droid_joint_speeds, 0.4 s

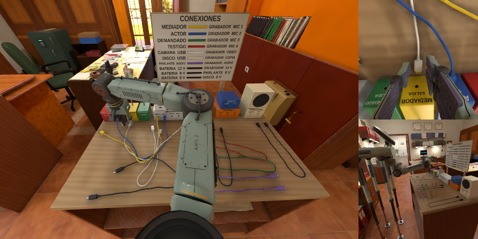R joints 15 102 -88 90 89 -89 79, 753 278 43, 22 -2 -97, 6 100 0, 28. Torso joints 620. Base. Head 0 41. Camera 240 0 508, 75 0 -66, 0 -100 0

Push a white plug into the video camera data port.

[0.01, -0.06, -0.03, 0.04, -0.06, 0.05, 0.06, 0.77, 0.000, 0.000, 0.000, 0.000, 0.00, 0.00]
